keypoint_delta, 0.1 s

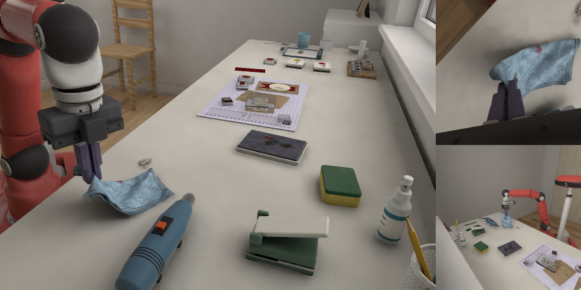R -197 317 479, 0 100 0, 72 0 70, 4. Camera 1134, 2 47 88, 100 -3 0

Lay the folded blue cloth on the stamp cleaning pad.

R513464516508501500501501494
